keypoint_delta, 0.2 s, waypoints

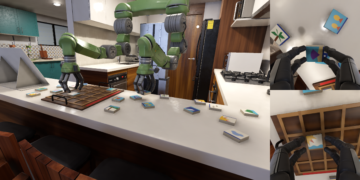R -350 216 802, 1 100 0, 53 0 85, 52, tips 18 -34 146, 18 34 146, -18 34 146, -18 -34 146. L 59 213 782, 0 100 0, -77 0 -64, 47, tips 18 31 146, 18 -32 146, -18 -32 146, -18 31 146. Base. Camera 1225, 1 26 97, 100 -2 0

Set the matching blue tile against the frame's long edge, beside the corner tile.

R479497516479500513521500488t500499500i500500500m500500500r500500500 L458501513525499498474499503t500491498i500514497m500513497r500487497 B500500500
